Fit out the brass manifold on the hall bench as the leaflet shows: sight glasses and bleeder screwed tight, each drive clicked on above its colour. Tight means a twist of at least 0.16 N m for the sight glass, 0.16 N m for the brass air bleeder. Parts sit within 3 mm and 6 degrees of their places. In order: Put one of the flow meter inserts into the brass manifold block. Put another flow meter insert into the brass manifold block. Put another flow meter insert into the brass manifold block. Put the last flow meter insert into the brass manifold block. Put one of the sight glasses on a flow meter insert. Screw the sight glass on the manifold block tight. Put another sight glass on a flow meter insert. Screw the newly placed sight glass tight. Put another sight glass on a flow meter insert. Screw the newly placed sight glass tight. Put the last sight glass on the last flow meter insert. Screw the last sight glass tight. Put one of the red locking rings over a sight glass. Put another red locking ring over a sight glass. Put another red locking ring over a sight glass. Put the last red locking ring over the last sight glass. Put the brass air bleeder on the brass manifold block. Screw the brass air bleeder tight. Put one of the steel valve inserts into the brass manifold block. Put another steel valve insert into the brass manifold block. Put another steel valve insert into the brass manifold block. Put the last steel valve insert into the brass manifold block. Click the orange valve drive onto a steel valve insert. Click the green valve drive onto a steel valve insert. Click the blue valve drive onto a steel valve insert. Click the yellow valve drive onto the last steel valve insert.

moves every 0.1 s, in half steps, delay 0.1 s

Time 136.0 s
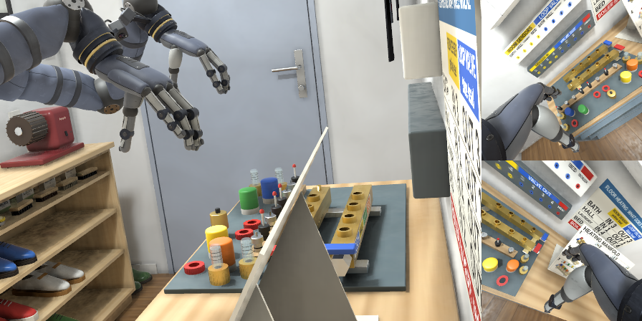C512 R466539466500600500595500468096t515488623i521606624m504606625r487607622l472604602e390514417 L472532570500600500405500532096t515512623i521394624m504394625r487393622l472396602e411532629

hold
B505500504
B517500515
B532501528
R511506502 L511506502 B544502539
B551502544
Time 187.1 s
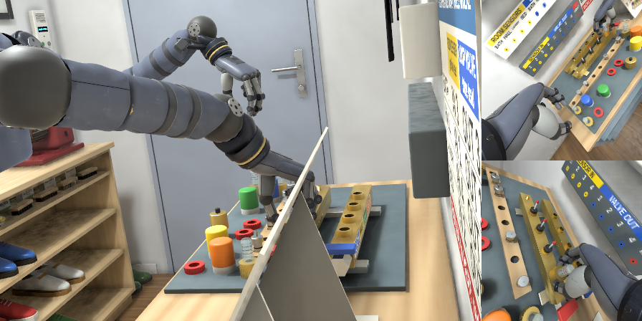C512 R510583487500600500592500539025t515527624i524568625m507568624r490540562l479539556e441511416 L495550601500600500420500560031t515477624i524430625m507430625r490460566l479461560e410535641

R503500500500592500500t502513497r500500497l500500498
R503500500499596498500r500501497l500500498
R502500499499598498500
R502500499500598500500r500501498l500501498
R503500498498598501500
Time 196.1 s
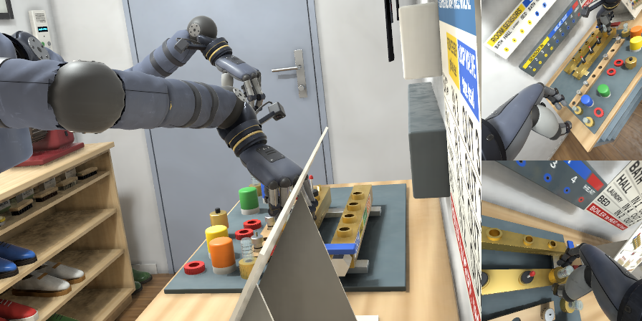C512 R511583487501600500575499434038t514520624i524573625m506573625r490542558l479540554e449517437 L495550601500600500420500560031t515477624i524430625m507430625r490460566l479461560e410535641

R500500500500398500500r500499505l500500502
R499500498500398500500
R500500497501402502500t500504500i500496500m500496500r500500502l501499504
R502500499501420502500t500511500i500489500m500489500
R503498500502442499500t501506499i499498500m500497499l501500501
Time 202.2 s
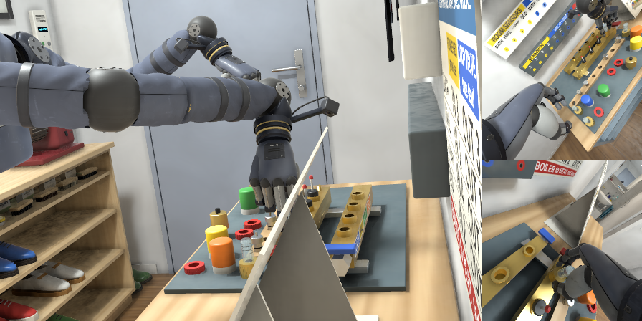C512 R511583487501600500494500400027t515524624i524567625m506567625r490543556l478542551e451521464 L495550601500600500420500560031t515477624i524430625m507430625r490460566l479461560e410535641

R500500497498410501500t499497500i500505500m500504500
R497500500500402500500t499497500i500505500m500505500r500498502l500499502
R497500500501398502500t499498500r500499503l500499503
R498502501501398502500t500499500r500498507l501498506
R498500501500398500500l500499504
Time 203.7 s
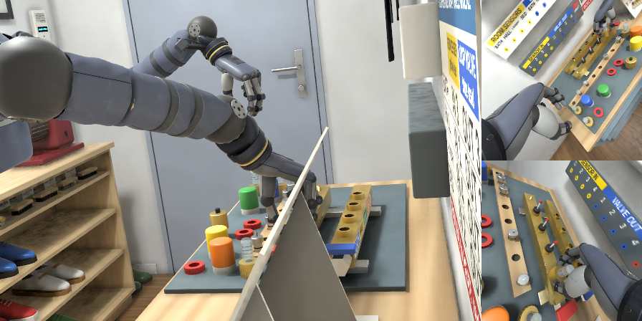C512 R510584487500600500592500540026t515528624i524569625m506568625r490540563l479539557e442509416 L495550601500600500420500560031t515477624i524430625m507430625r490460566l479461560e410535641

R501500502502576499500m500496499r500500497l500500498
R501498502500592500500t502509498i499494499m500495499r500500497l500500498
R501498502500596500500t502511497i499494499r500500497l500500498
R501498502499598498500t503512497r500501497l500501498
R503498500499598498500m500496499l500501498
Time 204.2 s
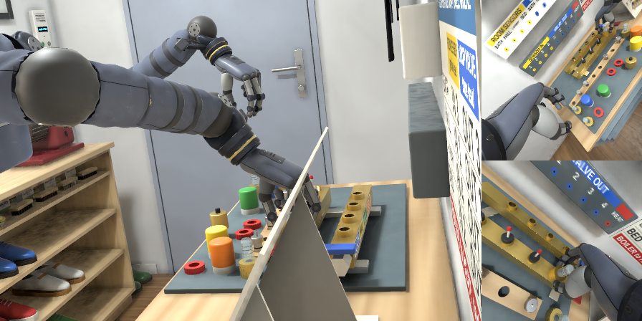C512 R510584487500600501595500468024t514528623i523568625m506567624r490540559l479539553e446513425 L495550601500600500420500560031t515477624i524430625m507430625r490460566l479461560e410535641

R503500500500598500500
R503498500498598501500t504513497r499501499l500501499
R503498500498600501500
R504498499498600501500
R502498499500590500500r500501499l500501499
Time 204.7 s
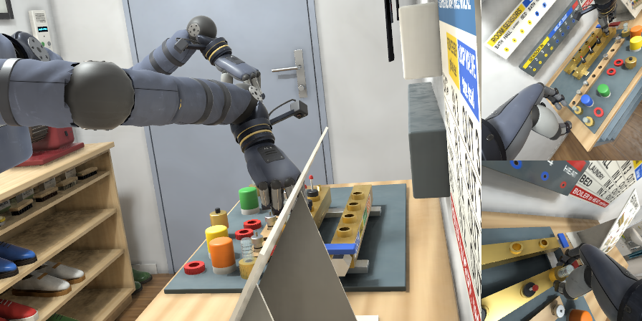C512 R510584488500600501531500405024t513527624i523567625m506566624r490541557l478541552e451518449 L495550601500600500420500560031t515477624i524430625m507430625r490460566l479461560e410535641

R500498497500572500500
R502498496498544501500t503508498i500497499m500498499
R502498496498510501500t500501500i500499500m500499500r500500501l500499501
R502498496499474498500t500499500i500501500m500501500r500499501
R502498496500438497500t500498500i500502500m500503500
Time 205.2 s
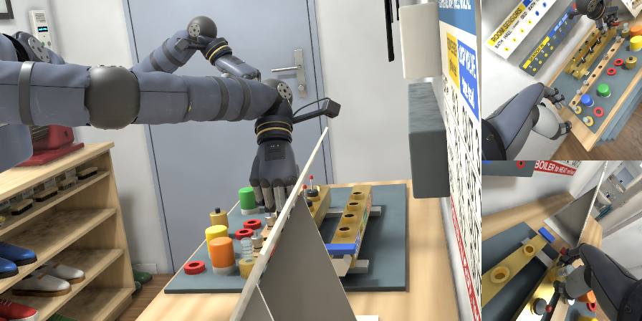C512 R511584488500600500492500400026t513527624i523568625m506567625r490542557l478541551e451521465 L495550601500600500420500560031t515477624i524430625m507430625r490460566l479461560e410535641

R502498496500414500500t500497500i500504500m500504500
R500500497501404502500t500497500m500503500e496482402
R499500498501400502500i500501500m500502500
R497500500500398500500
R497500500500398500500t500499500m500501500r500500501l501500501
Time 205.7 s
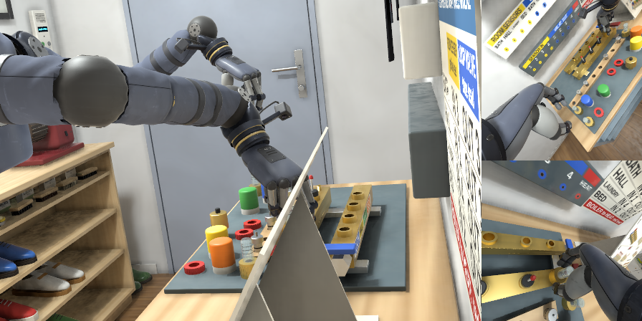C512 R511583487500600500570500428034t513522624i523572625m506571625r490541557l478541552e451516442 L495550601500600500420500560031t515477624i524430625m507430625r490460566l479461560e410535641

R499500498500398500500t501498500i500501500m500502500r500499504
R500500500500398500500l501498505
R500500500500398500500t501499500i500502500r500500506
R499500498501404502500t501504500i500497500m500497500r500500506l500499506
R500500497503422500500t501511500i500490500m500489500
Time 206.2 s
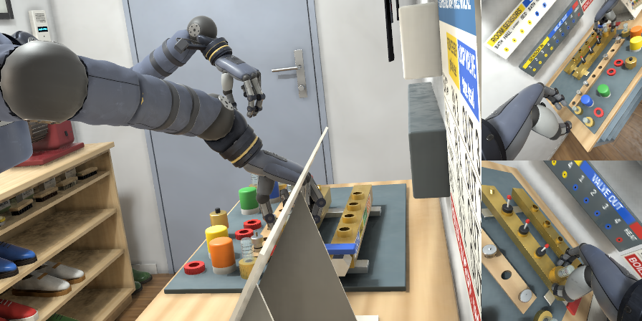C512 R510584487500600499599500517037t514521624i523573625m506573625r490540563l479539557e444511421 L495550601500600500420500560031t515477624i524430625m507430625r490460566l479461560e410535641

R503498498502444499500t501504500i500499500m500499500r500500501l500500501
R503498500502472499500t501506498i500498499m500499499r500501498l501501498
R501500502503498500500t500511497i499496499m500498498r500500497
R500500500500524500500t500511497i499496499r500500497l501500497
R500498500500544500500t501512497i499495499m500495499r500500497l500500498
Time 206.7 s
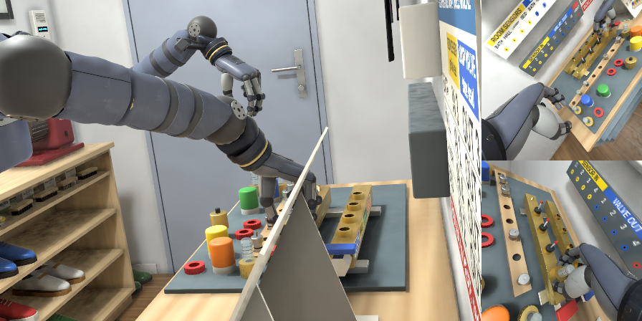C512 R510584487500600500591500542026t515528624i523568625m506569624r490540563l479540557e442509416 L495550601500600500420500560031t515477624i524430625m507430625r490460566l479461560e410535641

R503500500500568500500i499494499m500494499r500500497l500500498
R503500500500588500500t501507499i500496499m500496499r500500497l500500498
R502498499500596500500r500500497l500501498
R502500499500598500500t501510498i500496499m500496499l500501498
R502500499499598498500t502512497r500501497l500501498
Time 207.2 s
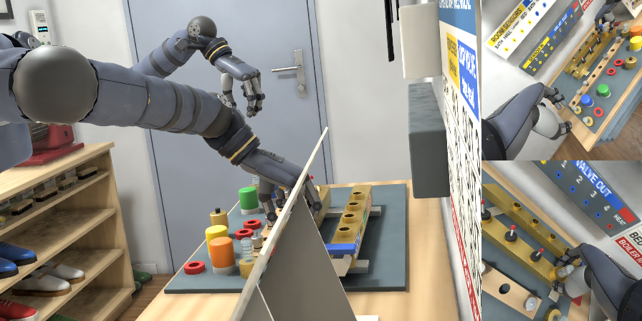C512 R510584488500600501596500473026t515527624i524567625m507568625r490540559l479540554e446512425 L495550601500600500420500560031t515477624i524430625m507430625r490460566l479461560e410535641

R502500499498598501500t502511497l500501498
R502500499498598501500t502512497m499496499
R503500498498596501500t502513496i499496499r499501499l500501499
R502500496500596500500t502514496i499495499m499494498
R500500497500594500500r500502499
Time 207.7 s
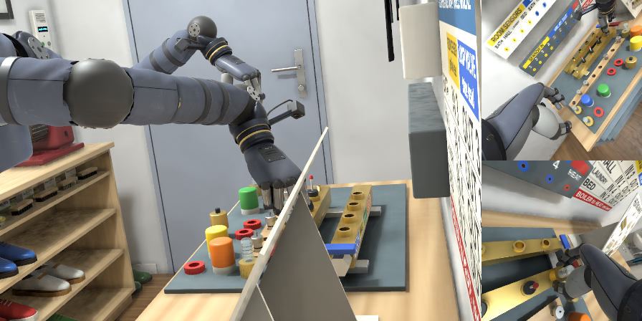C512 R511584488500600500537500407025t515527624i524567625m506567625r490542556l478542551e451518448 L495550601500600500420500560031t515477624i524430625m507430625r490460566l479461560e410535641

R499500496500578500500
R498500497500556500500t503514497
R498500497498528501500m500495499
R498500497500508500500
hold
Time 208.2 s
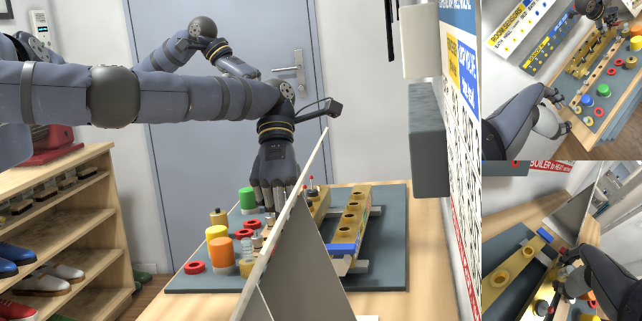C512 R511584488501600500484500401025t516527624i524566625m506567625r490543556l478542551e451521467 L495550601500600500420500560031t515477624i524430625m507430625r490460566l479461560e410535641

hold
hold
hold
R499500496501488502500t501508498i499498499m500498499
R499500496501472502500t500499500i500499500m500499500
R499500496500444500500t500498500i500501500m500502500
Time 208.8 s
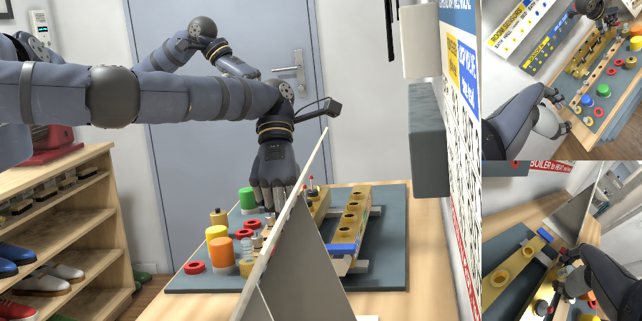C512 R511584488501600500487500401025t516526624i524567625m506567625r490543556l478542551e451521465 L495550601500600500420500560031t515477624i524430625m507430625r490460566l479461560e410535641

R500500497500418500500t499498500i500503500m500503500
R499502498500404500500t499498500i500505500m500505500e499488406
R499500498500398500500t499497500m500505500r500499502l500499501
R497500500500396500500t499497499i500503500r500496503l501498505
R498500501501398502500t499498500r500499505l500499503
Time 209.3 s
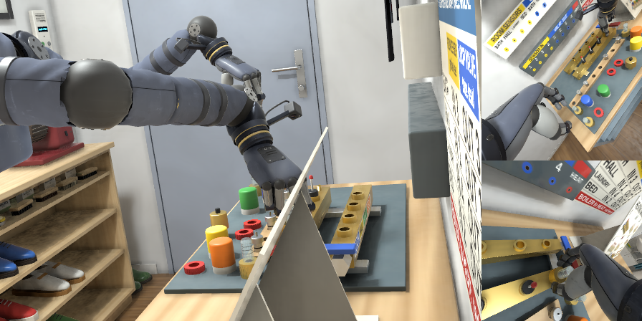C512 R511584487501600500557499418034t516522625i524571625m506571625r490543556l478542551e451517443 L495550601500600500420500560031t515477624i524430625m507430625r490460566l479461560e410535641

R498500501501398502500r500499504l501499505
R498500501500398500500i500501500l500499504
R497500500500398500500r500500502
R497500500501400502500t500504500i500498501m501498501r500500505l500499502
R500498500503416500500t500512500i500489501m501489501
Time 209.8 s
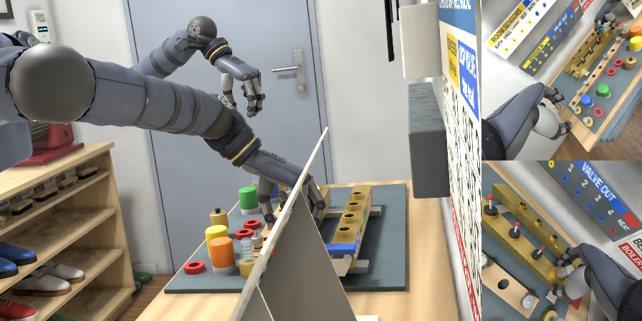C512 R511584487500600499600500500038t515520624i524573625m506573625r490540562l478539558e445511422 L495550601500600500420500560031t515477624i524430625m507430625r490460566l479461560e410535641

R500498500502438499500t500502500i500499500m500499500
R501498502502468499500t500506499i500498499m500498499r500500499l501500500
R498500501502496499500t500509497i499496498m500497498r500500497l501501498
R497500500502520499500
R500500500503540500500t500507498r500500497l501500497
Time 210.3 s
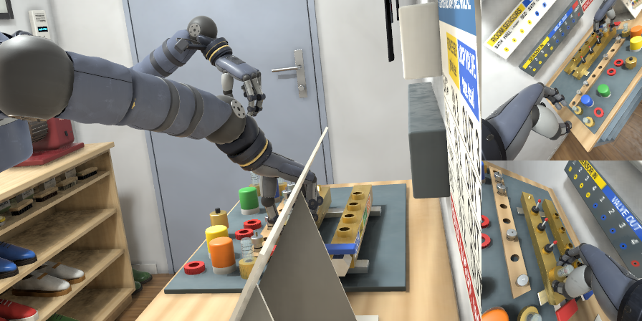C512 R511584487500600500591500542026t515527624i524569625m507568625r491540564l479539558e442509416 L495550601500600500420500560031t515477624i524430625m507430625r490460566l479461560e410535641

R500500500501562502500t501506499r500500497l500500498
R498498501500582500500t503507499i499496499l500500498
R498498504500592500500t504508498i499495499r499500497l500500498
R501498504500594500500t505508498m499497499l500501498
R501500504498592501500t506509498i499495499r500501497l500501498
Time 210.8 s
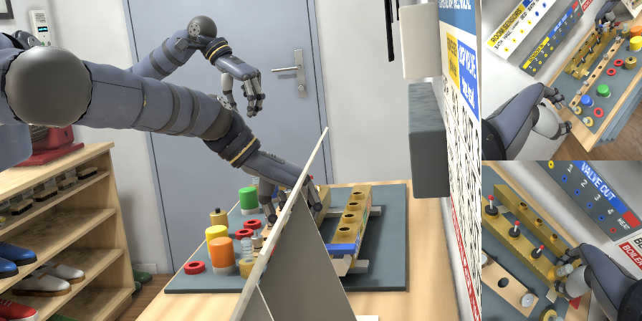C512 R510584487500600501599500483024t512528624i524568625m507566625r490540561l479540555e445513424 L495550600500600500420500560031t515477624i524430625m507430625r490460566l479461560e410535641

R501498504498590501500t509510498l500501498
R502498506499576498500r500501498l500501498
R504498509499556498500t511509499
R504498509500530500500t513508499r499501499l500501499
R506498508500510500500t514509499i499495499m500498500
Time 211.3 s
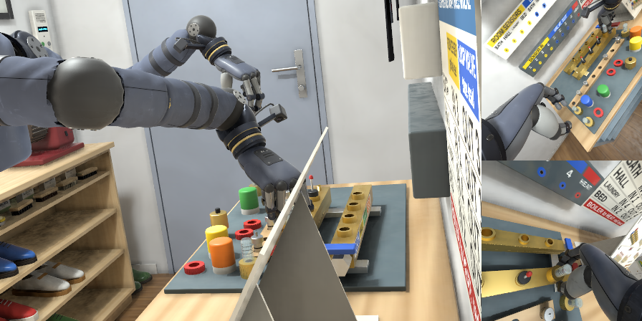C512 R510584486501600500561500421019t507530623i523566625m506563624r490541557l478541552e450517441 L495550600500600500420500560031t515477624i524430625m507430625r490460566l479461560e410535641

Rt514509499i499493499r500501499
Rm500498500r500501499
Rt515512497i499491498m500497499
R508500507500504500500t518522492i498487496m500493497r500500501l501500501
R508500507500510500500t519529488i498483494m500490495
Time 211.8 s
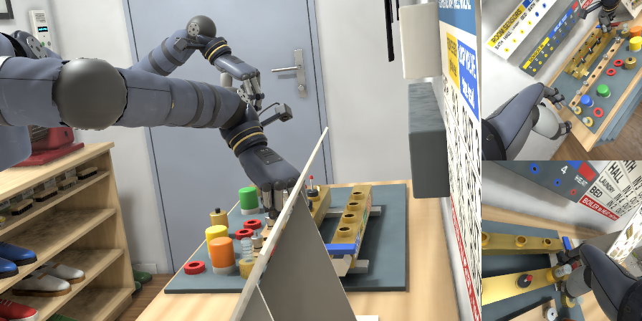C512 R510584486501600500558499418017t507531623i523566625m506561624r490543556l478542551e451517443 L495550600500600500420500560031t515477624i524430625m507430625r490460566l479461560e410535641

R509498508503518500500t519529488m500492496r500501500
R510498510503526500500t510528489i498484495m500492497l500500499
R510498510502538499500
R509498508500548500500t512527489i497484495m500492497r500500499
R509498508500544500500t514526490i497484495
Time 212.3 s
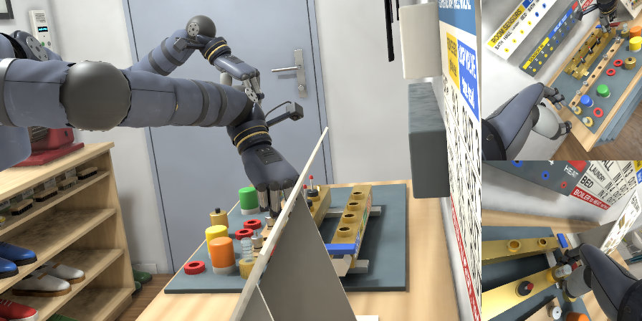C512 R509584486501600500539500408010t504536621i524565625m506557622r490543556l478542551e451519448 L495550600500600500420500560031t515477624i524430625m507430625r490460566l479461560e410535641

R507498510502534499500
R509496508502520499500i498484495m499491496
R509498508
Rt515516494i497484495m499491496
Rt515517494m500491497
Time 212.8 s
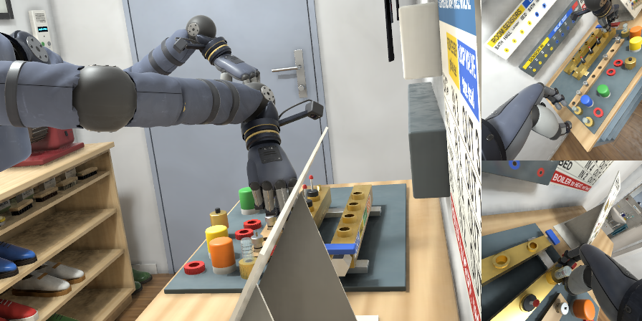C512 R509584486501600499513499401000t502546618i525561625m506556622r490543556l478542551e451520456 L495550600500600500420500560031t515477624i524430625m507430625r490460566l479461560e410535641

Rm500490496
Rt516518493i497483494
R510500510503498500500t516519493i497482494m499489495
hold
Rt514519493
R510500510503488500500t512511496i498488495m500495497r500499502l500499501
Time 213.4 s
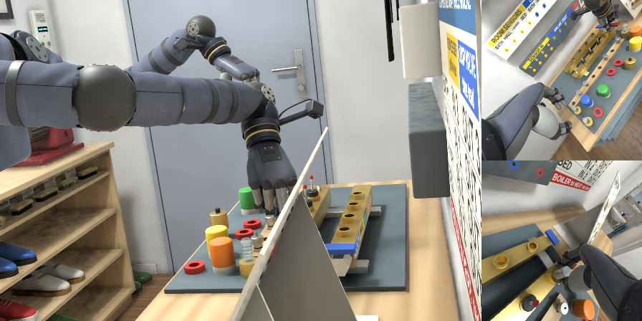C512 R509583486501600499513499401000t501546619i524561626m505555624r490543556l478542551e451520456 L495550600500600500420500560031t515477624i524430625m507430625r490460566l479461560e410535641

R510500510503472500500t508492502i499501498m501507500r500497504l500499503
R510500510502440499500t513476505i499510499m501516501r500499506l501498507
R510500507500408500500t513474505i500511500m501518502r500499507l501499504
R508500507500392500500t516477504i500509500m501514502
R502502503501390502500t514487501i500504500m500505501r500499503l500500502
